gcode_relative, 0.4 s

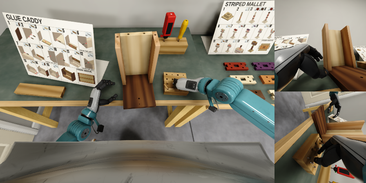R 444 -216 855, 63 -11 -77, 17 99 0, 7, tips 15 31 124, 15 62 126, 6 44 74. L 399 114 862, 60 -67 -43, -71 -21 -67, 44, tips 15 -18 124, 21 -76 126, 4 -77 125. Base. Head 0 62. Camera 125 0 1365, 47 0 -88, 0 -100 0

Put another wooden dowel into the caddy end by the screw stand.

T1 G91 G1 X-0.3 Y-0.1 Z-4.6 A0.0 B0.0 C0.0 S7.1
T2 G91 G1 X0.0 Y0.0 Z0.0 A0.0 B0.0 C0.0 S44.3
